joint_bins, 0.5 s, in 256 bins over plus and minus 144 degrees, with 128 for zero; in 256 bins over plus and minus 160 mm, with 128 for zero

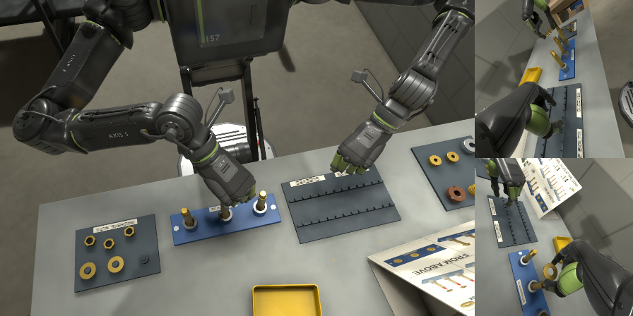R joints 71 40 -63 117 64 -77 31, 459 -72 181, 0 0 -100, 77 64 0, 20, tips 15 21 125, 15 68 126, 6 45 64, -10 42 58, -22 41 52. L joints 97 68 -106 118 97 -44 -15, 420 204 123, 0 0 -100, -50 87 0, 19, tips 15 -23 124, 15 -71 125, 6 -43 74, -10 -40 65, -21 -39 60. Torso joints 439. Base. Camera 693 -129 786, -46 12 -88, 23 97 1

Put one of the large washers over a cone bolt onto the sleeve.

127 119 124 125 121 127 133 13 128 128 128 128 128 128 128 128 128 128 128 128 128 128 128 128 128 128 128 128 128 128 50 128 128 128 128 128 128 128 128 128 128 128 128 128 128 128 127 128 128 128
